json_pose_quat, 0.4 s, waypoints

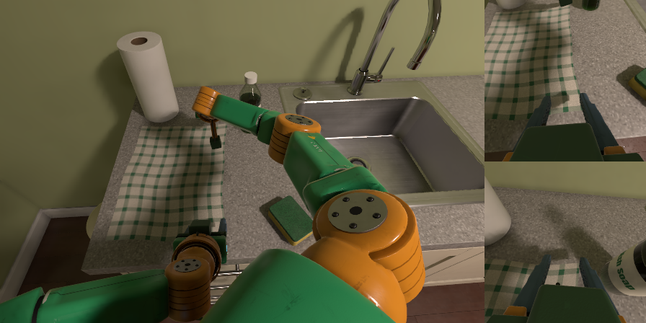R 527 -431 955, 46 -49 -74, -73 -69 0, 46. L 298 -179 958, 46 -49 -74, -72 -69 1, 46. Camera 103 -60 1443, 41 -47 -78, -75 -66 0
{"right": {"position": [0.527, -0.431, 0.955], "rotation": [0.143, 0.858, -0.368, 0.330], "gripper": 0.046}, "left": {"position": [0.298, -0.179, 0.958], "rotation": [0.144, 0.858, -0.367, 0.329], "gripper": 0.046}}

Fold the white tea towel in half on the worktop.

{"right": {"position": [0.527, -0.433, 0.928], "rotation": [0.139, 0.857, -0.370, 0.331], "gripper": 0.056}, "left": {"position": [0.301, -0.183, 0.925], "rotation": [0.138, 0.857, -0.370, 0.331]}}
